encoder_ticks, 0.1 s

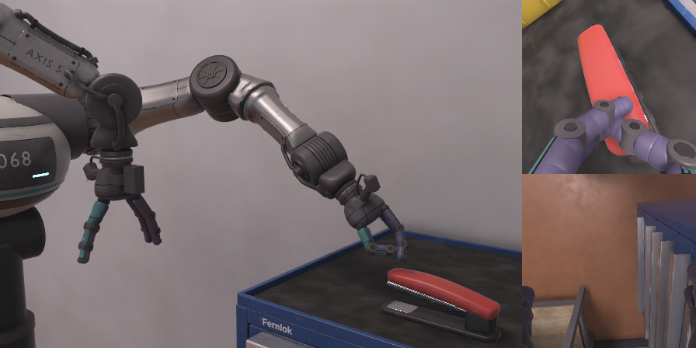R joints 134 -4 45 89 -34 -58 -33, 326 10 112, 0 0 -100, 0 100 0, 83, tips 0 -50 96, 8 49 97, -8 49 97. L joints 113 29 26 63 104 12 -87, 559 278 84, 76 0 -65, -38 -81 -45, 0, tips 0 1 89, 8 8 96, -8 1 97. Torso joints 408. Camera 872 -382 307, -63 76 -17, 77 64 0
3572,2003,2566,3058,1658,1384,1671,83,0,-50,96,8,49,97,-8,49,97,3330,2377,2348,2765,3231,2182,1058,0,0,1,89,8,8,96,-8,1,97,408

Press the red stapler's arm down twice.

3573,2003,2566,3058,1658,1383,1670,83,0,-50,96,8,49,97,-8,49,97,3388,2366,2289,2812,3272,2165,1058,15,0,24,95,8,-23,103,-8,-21,101,407
